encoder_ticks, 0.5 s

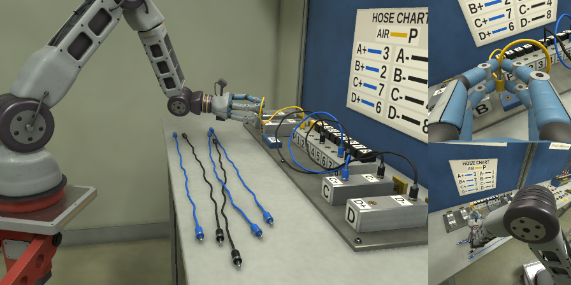R joints 36 38 118 -128 70 -95, 723 -534 120, 10 -99 -8, -97 -8 -23, 1, tips 19 -8 148, 18 9 148, -18 14 146, -18 -13 146. Torso joints 330. Base. Camera -469 -620 402, 93 18 -32, 19 -98 0
2459,2486,3387,594,2847,962,1,19,-8,148,18,9,148,-18,14,146,-18,-13,146,330,0,0,2048

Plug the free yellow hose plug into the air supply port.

2500,2556,3347,510,2871,858,0,18,1,144,18,-3,142,-18,6,143,-18,-6,144,330,0,0,2048
